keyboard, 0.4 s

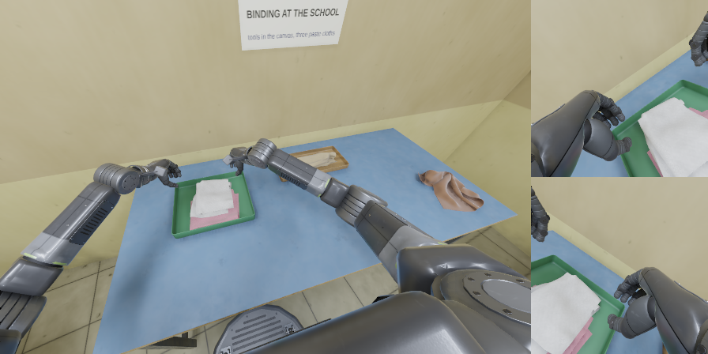R -121 508 526, -29 95 8, -44 -21 87, 28, tips 15 25 124, 21 68 125, 4 69 125, -13 69 122, -28 71 109. L -337 506 465, 20 96 22, 8 21 -98, 29, tips 15 -25 124, 21 -68 125, 4 -68 125, -12 -69 122, -28 -71 109. Base. Camera 672, 0 73 69, 100 0 0

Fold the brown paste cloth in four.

R> d33 r9 s44 i1 L> a6 r8 s53 i1
